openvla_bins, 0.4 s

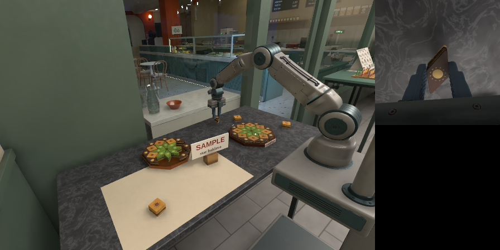R 192 -57 1206, 6 89 44, 87 -26 41, 30. Base. Camera 1415, -6 -90 -44

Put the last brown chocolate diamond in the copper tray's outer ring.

88 144 73 124 77 102 60 128 128 128
